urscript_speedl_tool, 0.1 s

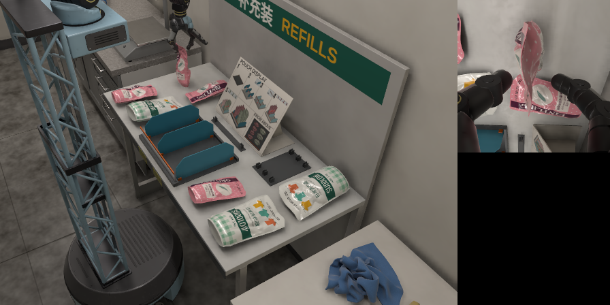R -238 1084 2087, -1 100 0, 86 0 51, 47, tips 0 -38 176, 30 124 157, 0 32 178, -30 121 160. Camera 1301, 0 66 75, 100 0 0

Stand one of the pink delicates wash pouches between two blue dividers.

speedl(in_tool([0.004, 0.002, 0.094, 0.00, 0.00, 0.00]), a=5)
rq_move(179)
set_thumb([0.000, 0.000, 0.000])
set_index([0.000, 0.000, 0.000])
set_middle([0.000, 0.000, 0.000])
set_ring([0.000, 0.000, 0.000])
